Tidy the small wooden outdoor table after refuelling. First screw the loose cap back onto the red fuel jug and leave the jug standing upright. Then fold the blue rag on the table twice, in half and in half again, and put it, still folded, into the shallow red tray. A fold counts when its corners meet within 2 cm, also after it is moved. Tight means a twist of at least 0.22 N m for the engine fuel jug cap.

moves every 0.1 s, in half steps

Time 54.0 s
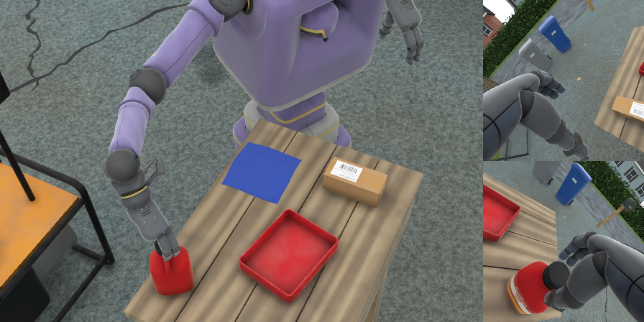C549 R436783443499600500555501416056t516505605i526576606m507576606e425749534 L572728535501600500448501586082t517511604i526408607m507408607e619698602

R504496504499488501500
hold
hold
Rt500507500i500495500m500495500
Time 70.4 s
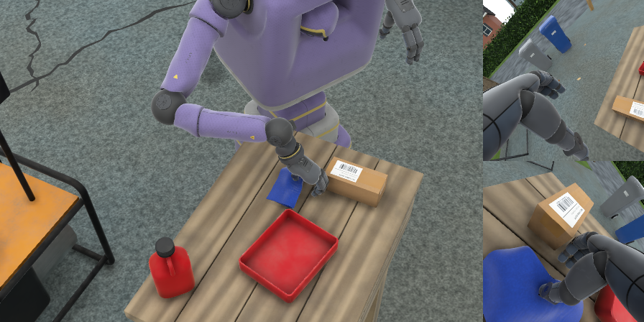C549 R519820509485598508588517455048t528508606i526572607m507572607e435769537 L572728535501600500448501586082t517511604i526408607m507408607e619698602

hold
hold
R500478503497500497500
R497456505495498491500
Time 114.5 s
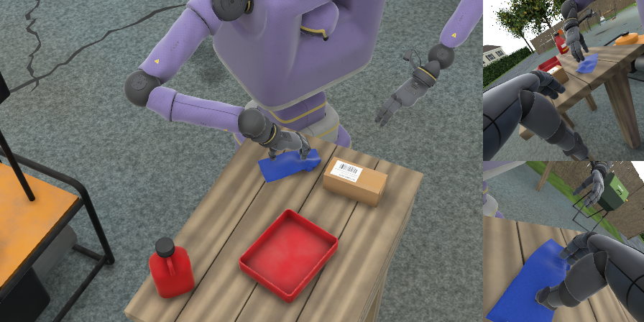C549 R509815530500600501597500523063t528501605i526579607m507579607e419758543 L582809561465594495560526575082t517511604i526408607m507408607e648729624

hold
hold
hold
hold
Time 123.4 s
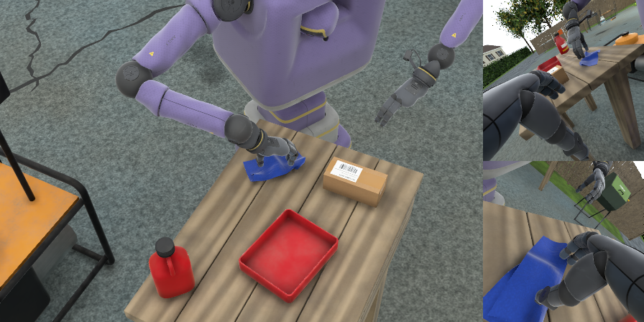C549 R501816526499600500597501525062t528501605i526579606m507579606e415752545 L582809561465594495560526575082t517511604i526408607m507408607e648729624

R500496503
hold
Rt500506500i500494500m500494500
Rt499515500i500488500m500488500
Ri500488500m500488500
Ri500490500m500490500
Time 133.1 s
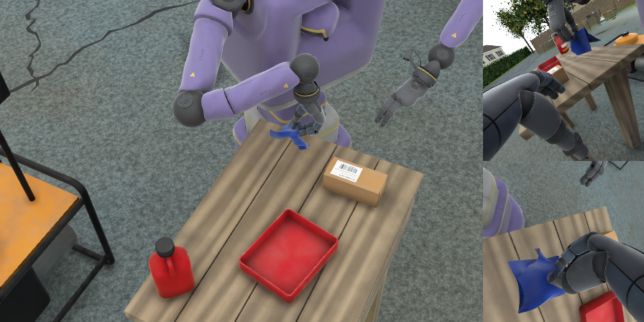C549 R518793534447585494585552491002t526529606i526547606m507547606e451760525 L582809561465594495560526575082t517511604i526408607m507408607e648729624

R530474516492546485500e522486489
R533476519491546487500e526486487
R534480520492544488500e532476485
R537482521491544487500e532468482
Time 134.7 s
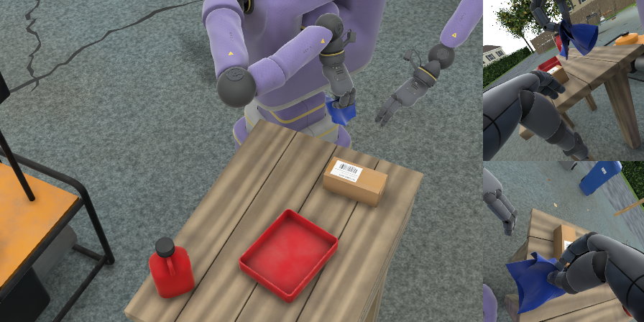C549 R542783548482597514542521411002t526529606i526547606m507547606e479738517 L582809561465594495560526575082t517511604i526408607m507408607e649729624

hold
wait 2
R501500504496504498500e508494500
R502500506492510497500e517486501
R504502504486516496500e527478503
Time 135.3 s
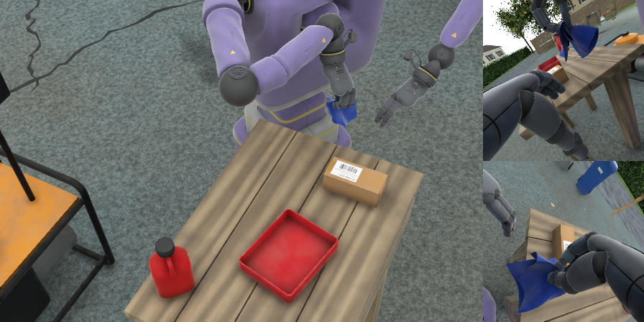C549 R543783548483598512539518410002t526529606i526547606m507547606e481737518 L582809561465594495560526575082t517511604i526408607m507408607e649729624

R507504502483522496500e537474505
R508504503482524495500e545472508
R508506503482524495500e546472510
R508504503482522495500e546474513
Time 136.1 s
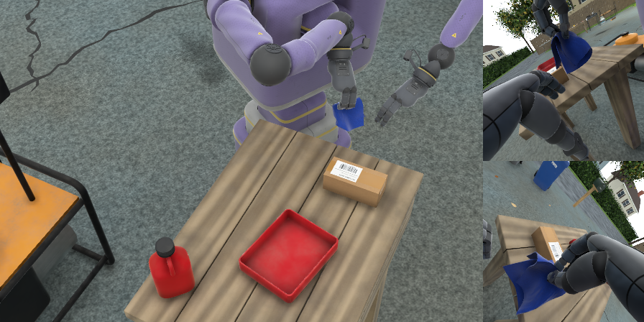C549 R547786548489599491509492401002t526529606i526547606m507547606e500726522 L582809561465594496560526575082t517511604i526408607m507408607e648729624

R500500503495508497500
hold
R499498501e501494501
hold
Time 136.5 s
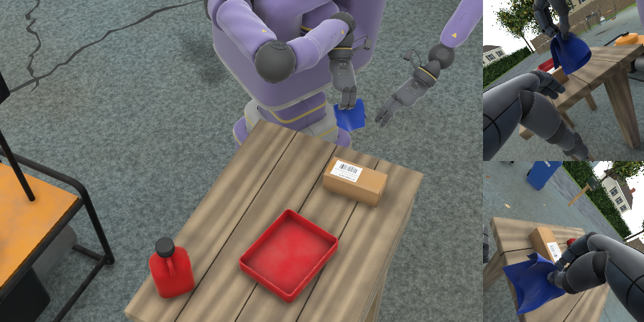C549 R547787548490599489506490401002t526529606i526547606m507547606e502725523 L582809561465594495560526575082t517511604i526408607m507408607e648729624

hold
hold
hold
R497498500
hold
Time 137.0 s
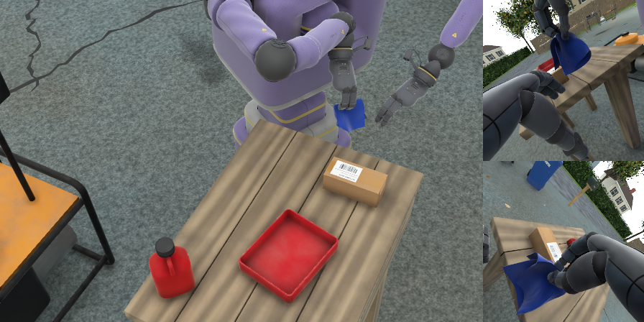C549 R547786548490599489506490401002t526529606i526547606m507547606e502725523 L582809561465594495560526575082t517511604i526408607m507408607e648729624

hold
hold
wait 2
R490498495500498497500e488492495 L492494497502496509500t500489501i500512500m500512500
R481498488503496495500e468484488 L483492493505490517500
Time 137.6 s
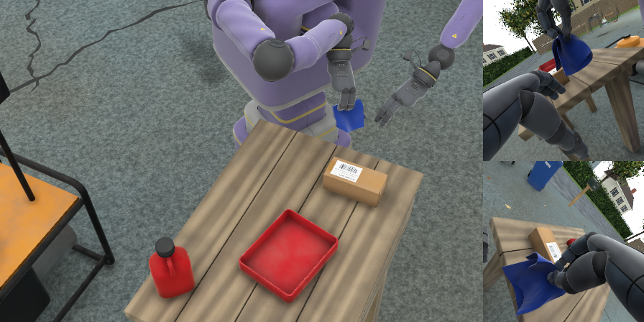C549 R546787547492599490507490401002t526529606i526547606m507547606e501724523 L581808560461592496558528577077t517506605i526413607m507413607e649730624

R471498480508494491500e439486479 L475490487508482527500t500488501i500512500m500512500
R465496472511492488500e419490478 L467486484512478535500t500488500i500511500m500511500
R455498468511490485500 L463486482512476538500t500488500i500512500m500512500
R450498462512488484500 L461488481512476540500t500497500i500502500m500501500
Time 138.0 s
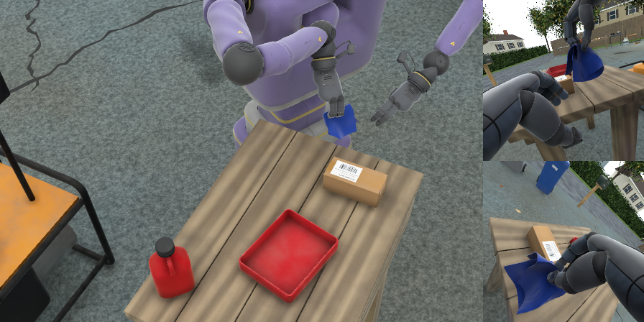C549 R538787541502600497513497401002t526529606i526547606m507547606e484722518 L573806556439579495536533587049t517492606i526427607m507427607e649741627

R450496459514488482500 L461486481513476542500t500489499i500507499m500504499
R448498460512488481500 L460486482513476542500t500498500i500502500m500501500
R450498459512488481500e359510522 L461486484512474540500t500487499i500511498m500507499
R449498457514488482500e358508536 L461486484512474540500t500500501i500503500m500503500
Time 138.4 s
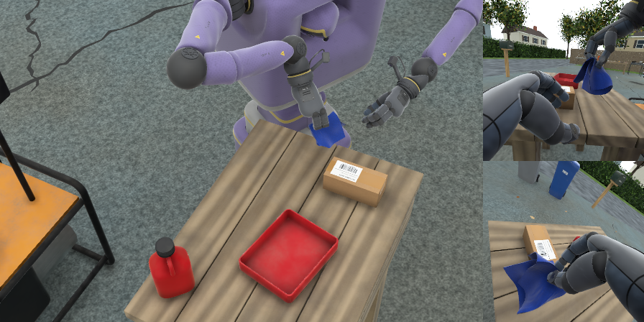C549 R528787532516598508522505403002t526529606i526547606m507547606e453723519 L564802552419558489509531595037t517485605i526432606m507432606e647758631

R448498460514488482500 L461486484512476540500t500492499i500506499m500503500
R450498462512488481500 L460488482512476540500t500504500i500499500m500499500
R454498463512490484500 L458488483510476542500
R457500466511490485500 L460488485513476542500
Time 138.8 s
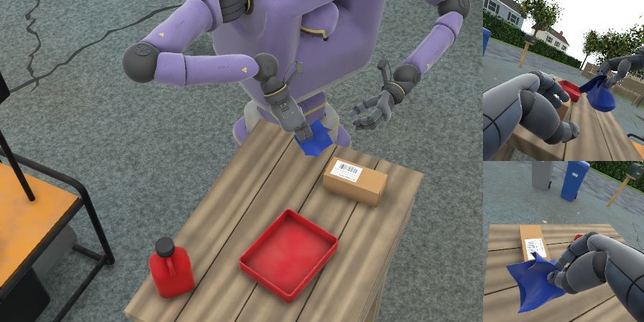C549 R517787524527594520531511406002t526529606i526547606m507547606e426728531 L555799547408532478484520597038t517486605i526432606m507432606e637779638

R463498471508492488500 L461488486512476540500
R469498474508494491500 L463488485511476536500
R476498482508494491500 L468490488510480532500
R480498486506494492500 L474490491507484526500
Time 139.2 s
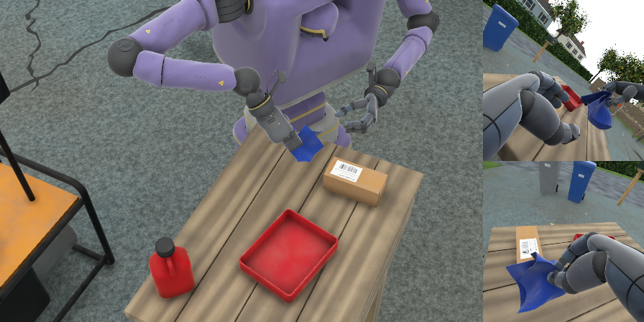C549 R511787518533590527537514408002t526529606i526547606m507547606e415731541 L548797544407510465465505594040t517487605i526432606m507432606e619797645

R485498489503496495500 L482492495506488519500
R489496491502498496500 L487494498504492513500
L494496500501496507500
hold
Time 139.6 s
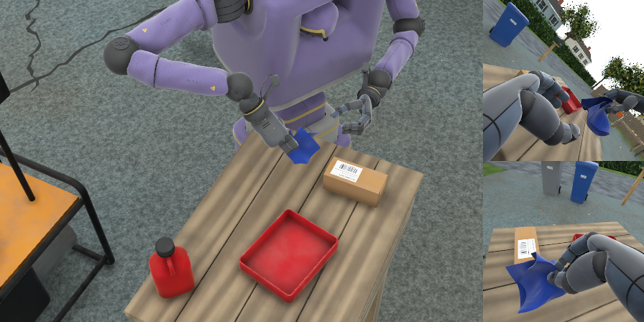C549 R509787516535589529539514409002t526529606i526547606m507547606e412732544 L546796542408503460460500592040t517487605i526432606m507432606e609803648

R500498503500500500500 L500496503
R500498503
hold
hold
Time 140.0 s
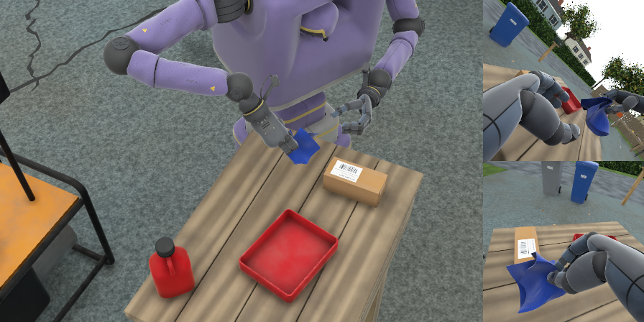C549 R509787516535589529539514409002t526529606i526547606m507547606e412732544 L546796543408503460460500592040t517487605i526432606m507432606e609803648

hold
R503496503
R504496504
hold
R501498504
hold
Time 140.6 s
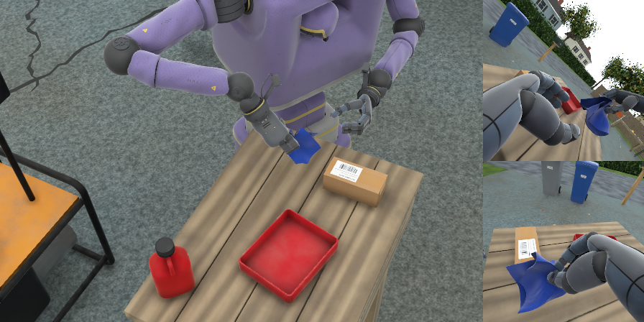C549 R510787517535589529539514409002t526529606i526547606m507547606e412732543 L546796543408503460460500592040t517487605i526432606m507432606e609803648

hold
L489496491
L479494479
L469492468
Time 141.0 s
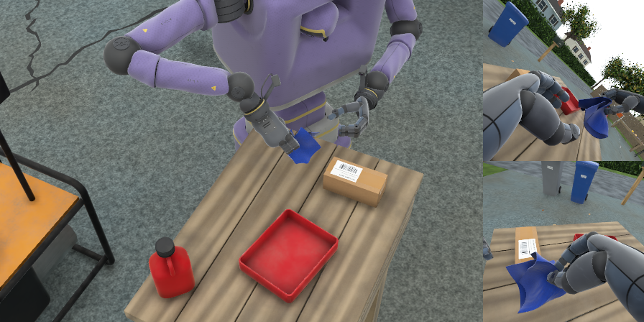C549 R510787517535589529539514409002t526529606i526547606m507547606e412732543 L543795539408503460460500592040t517487605i526432606m507432606e607803645

L464492463
L458494462
L457496466
L458496473
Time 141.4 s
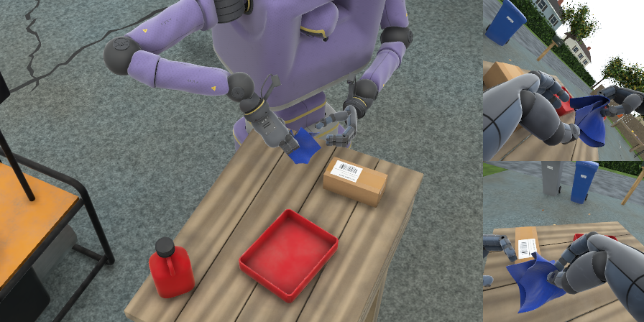C549 R509787517535589529539514409002t526529606i526547606m507547606e412732543 L533794531408503460460500592040t517487605i526432606m507432606e598803637

L463496482
L471498488
L481498493
L490498498
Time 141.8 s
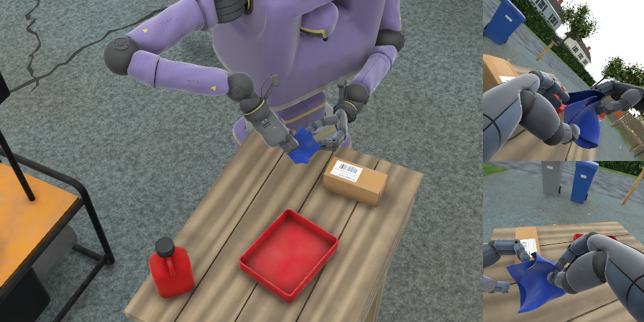C549 R509787517535589529539514409002t526529606i526547606m507547606e412732543 L528794528408503460460500592040t517487605i526432606m507432606e591804633

hold
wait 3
Lt507495501i500506501m500506501
Lt509488501i500506502m500506502
Lt508485500i500509500m500509500
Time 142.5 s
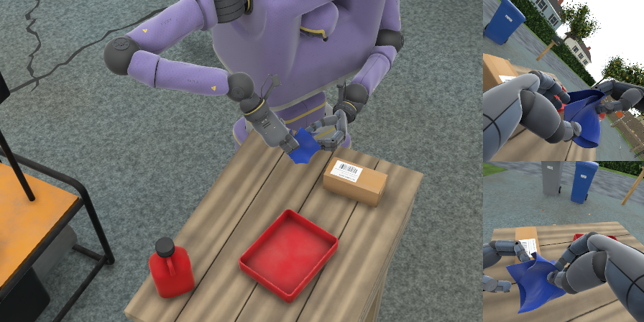C549 R509787517535589529539514409002t526529606i526547606m507547606e412732543 L528795528408503460460500592032t522484606i526436607m507436607e591804633

Lt505483499i500511499m500511499
Lt503484497i500511498m500511498
Li500511498m500511498
Li500510497m500510497
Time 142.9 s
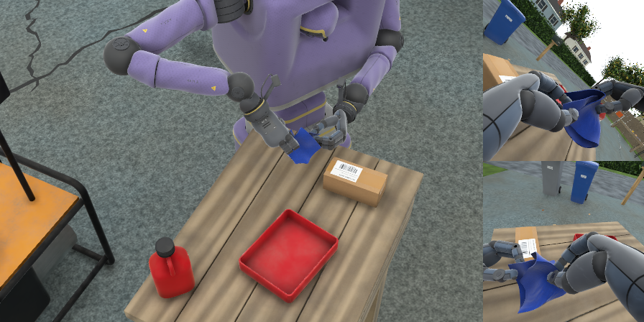C549 R509787517535589529539514409002t526529606i526547606m507547606e412732543 L528795528408503460460500592002t527465604i526448606m507448606e591804633

Li500510497m500510497
Lm500509497
hold
hold
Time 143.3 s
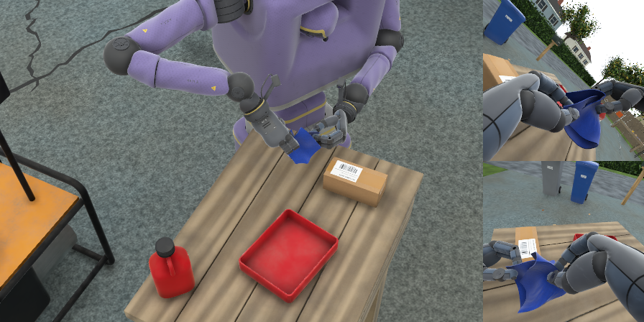C549 R509787517535589529539514409002t526529606i526547606m507547606e412732543 L528795528408503460460500592000t527468605i526454605m507454605e591804633

Li500505498
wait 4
Re501506501
Le506494495
Re501506501
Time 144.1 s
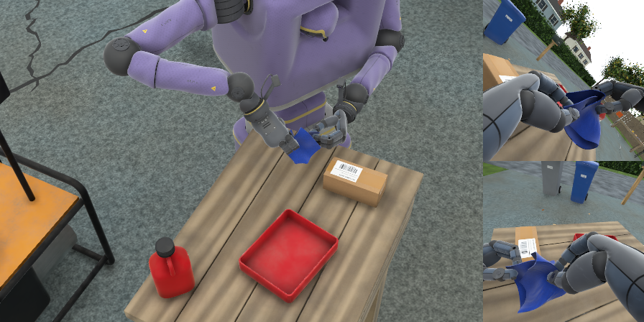C549 R509787517535589529539514409002t526529606i526547606m507547606e412732543 L528794528408503460460500592000t527468605i526454605m507454605e591804633

Re501510501
hold
Re501504501
Re501506501
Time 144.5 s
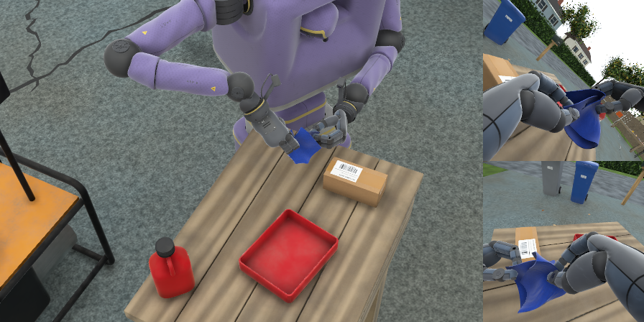C549 R509787517535589529539514409002t526529606i526547606m507547606e412734544 L528795528408503460460500592000t527468605i526454605m507454605e592804633

Re501510501
hold
Re501508501
R503496503e501512501
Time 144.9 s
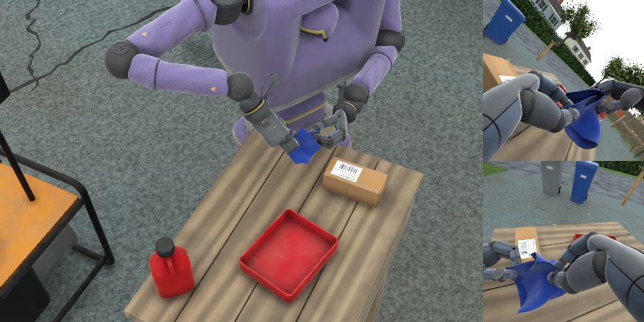C549 R509787517535589529539514409002t526529606i526547606m507547606e412735544 L528795528408503460460500592000t527468605i526454605m507454605e592804633

Re503514500
hold
Re503512500
hold
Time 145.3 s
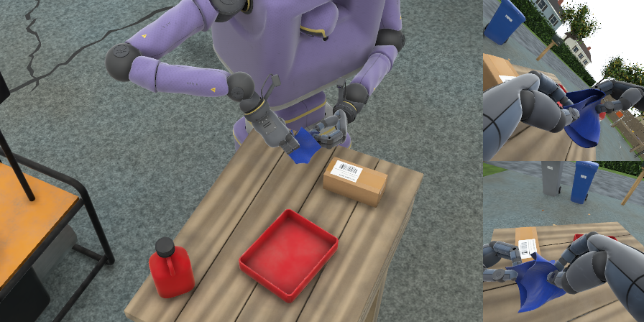C549 R510787517535589529539514409002t526529606i526547606m507547606e412738544 L528795528408503460460500592000t527468605i526454605m507454605e592803633

Re501516501
hold
Re500518503
Re500520503
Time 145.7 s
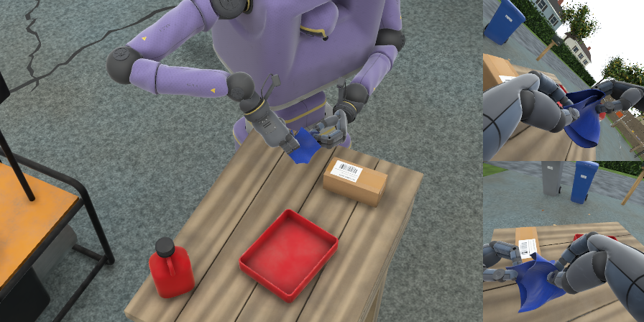C549 R510787517535589529539514409002t526529606i526547606m507547606e412740545 L528795528408503460460500592000t527468605i526454605m507454605e592803633

Re503526503
Re501526504
Re502530506
R500496503500500500500e505538506
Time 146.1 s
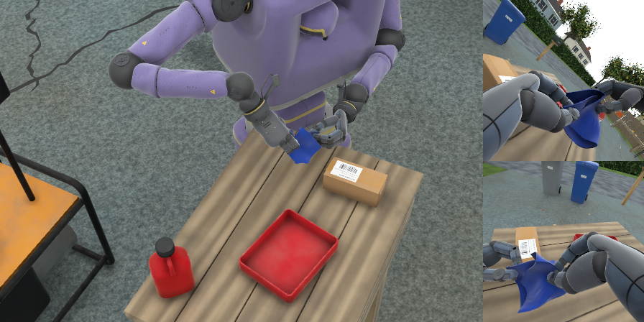C549 R510787517535589529539514409002t526529606i526547606m507547606e412745546 L528795528408503460460500592000t527468605i526454605m507454605e592803633

Re507544507
R500498503e505550512
Re512558513
Re516566515
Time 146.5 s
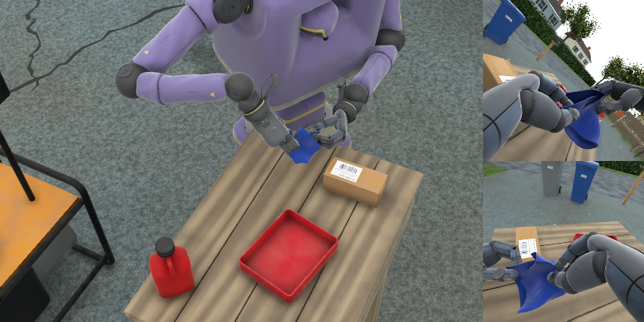C549 R510787517535589529539514409002t526529606i526547606m507547606e413756548 L528795528408503460460500592000t527468605i526454605m507454605e592803633

Re522570515
R500498503e526568517
Re521544511
hold
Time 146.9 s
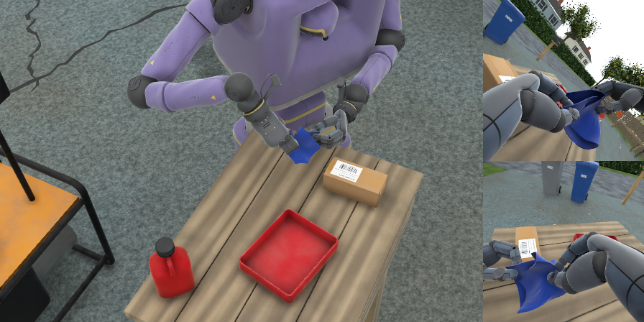C549 R510787517535589529539514409002t526529606i526547606m507547606e418769552 L528795528408503460460500592000t527468605i526454605m507454605e592803633

hold
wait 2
R500496503 L500496503
R500488503e499490499 L500486503e496492501
R500472503e499472499 L501472504499500499500e490478504
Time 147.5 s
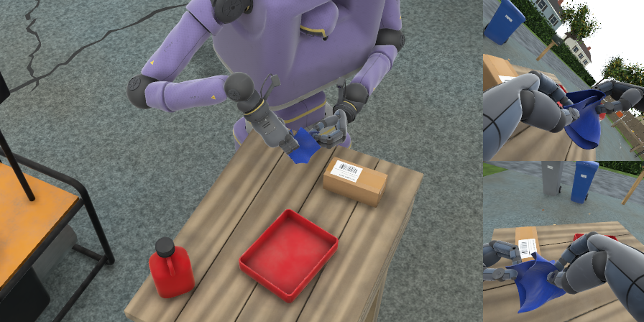C549 R510786517535589529539514409002t526529606i526547606m507547606e418768552 L528794528408503460460499592000t527468605i526454605m507454605e591802633

R501456504e499456499 L501456504e488462505
R501446504e499448499 L500448503e487456504
R500444503e500448497 L500446503e486456502
R500452503e500454500 L501452501e489456502
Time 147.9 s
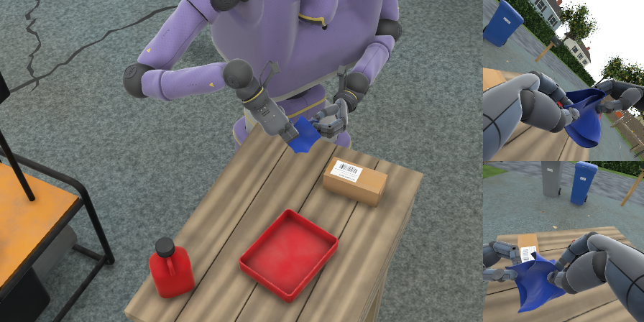C549 R509776517535589529539514409002t526529606i526547606m507547606e417757551 L527783528408503460460500592000t527468605i526454605m507454605e588794634

R501456501e500456500 L501456501e491456502
R501458501e500458500 L500458503e491456502
R500466503e500460503 L501466501e496456501
R501482504e500472506 L501482501e499468501
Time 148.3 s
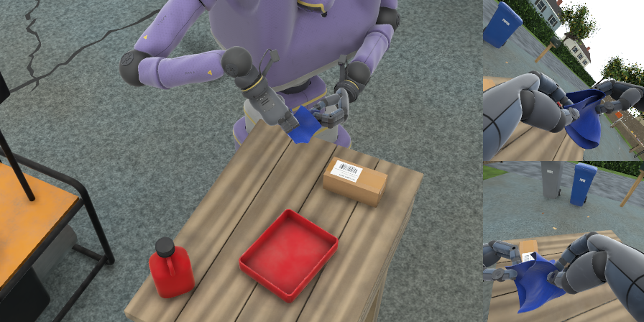C549 R509767517535589529539514409002t526529606i526547606m507547606e417747552 L528775528408503460460500592000t527468605i526454605m507454605e586784635

hold
R501498501
hold
hold
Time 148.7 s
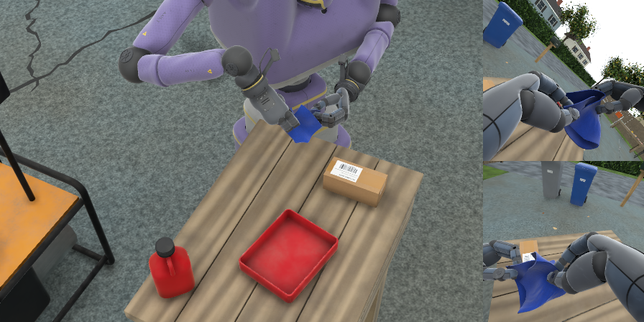C549 R510767517535589529539514409002t526529606i526547606m507547606e417746552 L528775528408503460460500592000t527468605i526454605m507454605e586783635

hold
L501496504
hold
L501494504502500496500
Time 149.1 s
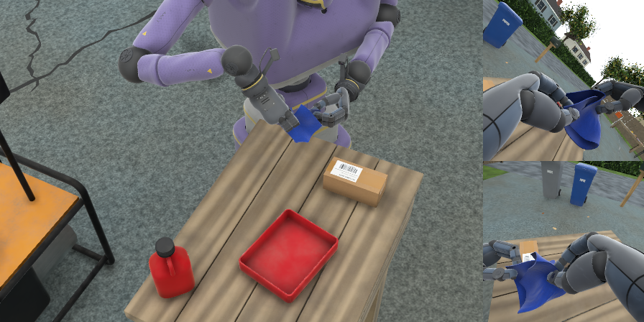C549 R510767517535589529539514409002t526529606i526547606m507547606e417746552 L528775528408504460460500592000t527468605i526454605m507454605e586783635

L501488507505500490500
L504482510508500482500e491502502
L506478510510500478500e504498496
L511478509510500478500e515494490
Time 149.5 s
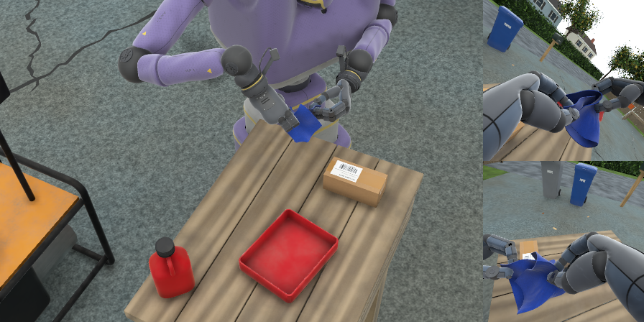C549 R509767517535589529539514409002t526529606i526547606m507547606e417746552 L529772529410519461460500592000t527468605i526454605m507454605e585783636

L509482508510500481500e522492486
L504486507507500483500e521490484
L502488506503502489500e518490487
L502492506503502495500e512494492
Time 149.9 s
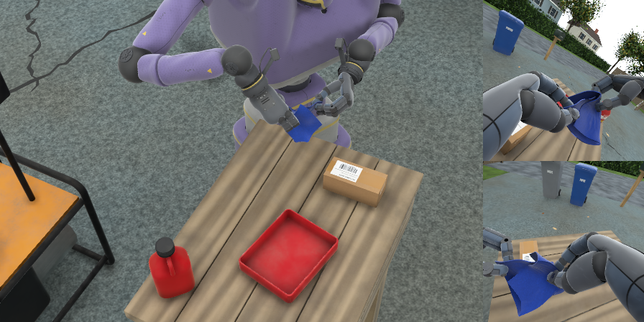C549 R510767517535589529539514409002t526529606i526547606m507547606e417746552 L530769530412530462460500592000t527468605i526454605m507454605e589781634

Le506498495
hold
L500496503
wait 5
Rt501493500i500508501m500508501
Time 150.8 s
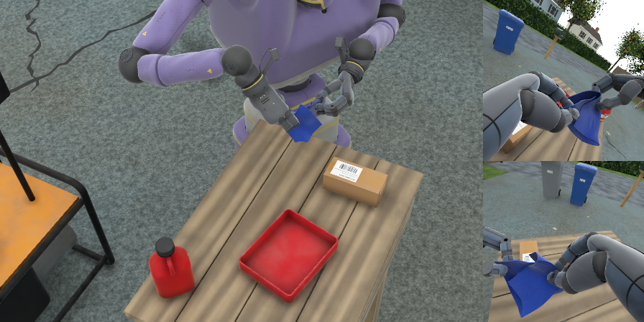C549 R510767517535589529539514409002t526529606i526547606m507547606e417746552 L530769530412531463460499592000t527468605i526454605m507454605e589781633

Rt502485500i500508500m500508500
Rt502484500i500508500m500508500
Rt501484499i500509500m500509500
Ri500510501m500510501
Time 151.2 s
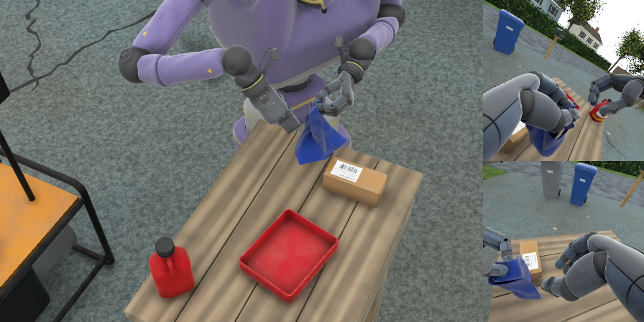C549 R510767517535589529539514409025t528515606i526556606m507556606e417746552 L530769530412531463460499592000t527468605i526454605m507454605e589781633

Ri500510501m500510501
Rt500498500i500511500m500511500
hold
hold
